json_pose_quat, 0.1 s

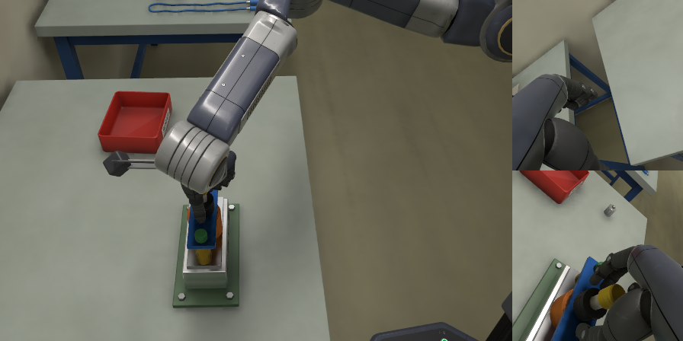R 534 -186 148, 0 -1 -100, -18 -98 1, 47, tips 15 16 125, 24 78 126, 6 78 125, -10 40 66, -22 39 59. L 413 303 276, 0 0 -100, -100 0 0, 96, tips 15 12 123, 21 -106 124, 4 -106 125, -13 -107 122, -28 -104 102. Base. Camera 540 358 760, -12 -69 -71, -98 18 -1
{"right": {"position": [0.534, -0.186, 0.148], "rotation": [0.003, 0.996, -0.090, -0.001], "gripper": 0.047, "thumb": [0.015, 0.016, 0.125], "index": [0.024, 0.078, 0.126], "middle": [0.006, 0.078, 0.125], "ring": [-0.010, 0.040, 0.066], "little": [-0.022, 0.039, 0.059]}, "left": {"position": [0.413, 0.303, 0.276], "rotation": [0.000, 0.707, -0.707, 0.001], "gripper": 0.096, "thumb": [0.015, 0.012, 0.123], "index": [0.021, -0.106, 0.124], "middle": [0.004, -0.106, 0.125], "ring": [-0.013, -0.107, 0.122], "little": [-0.028, -0.104, 0.102]}, "base": [0.000, 0.000, 0.000]}

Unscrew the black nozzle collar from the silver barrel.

{"right": {"gripper": 0.037, "thumb": [0.015, 0.022, 0.125], "index": [0.024, 0.072, 0.126], "middle": [0.006, 0.073, 0.125], "ring": [-0.010, 0.040, 0.067], "little": [-0.021, 0.038, 0.059]}, "left": {"rotation": [-0.001, 0.707, -0.707, 0.001]}}
